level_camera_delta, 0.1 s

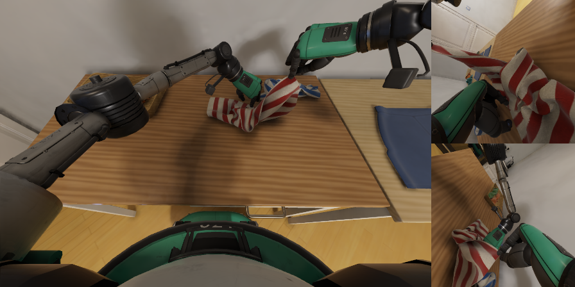R 201 231 353, -3 90 43, -95 -16 26, 0, tips 8 42 124, 18 45 123, 6 44 64, -10 43 56, -22 42 51. L 138 418 450, 25 91 32, -83 3 56, 20, tips 12 -17 124, 21 -61 128, 7 -44 71, -10 -40 63, -21 -39 57. Base. Head 0 52. Camera 1282, 0 86 52, 100 0 0

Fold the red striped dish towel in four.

R500500500t508509498i501494498m500500500r500500500l500500500 L501501498493488503501t500501500i501498501m500500500r500500500l500500500 B500500500 E500500
